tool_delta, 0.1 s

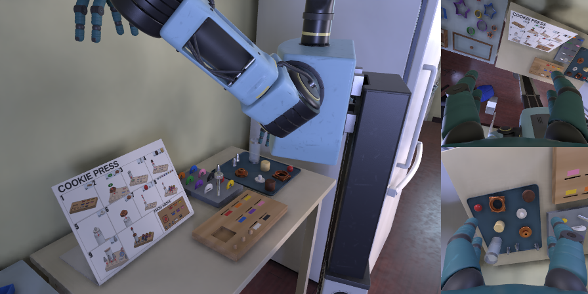R 235 533 1286, 0 100 0, -74 0 -68, 112, tips 19 -66 131, 19 66 131, -19 66 131, -19 -66 131. L -227 75 728, 0 100 0, 33 0 95, 112, tips 19 66 131, 19 -66 131, -19 -66 131, -19 66 131. Base. Camera 745, 1 41 91, 100 -2 0

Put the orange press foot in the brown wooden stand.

R500498497t500506500i500494500m500494500r500506500 L500500500 B500500500
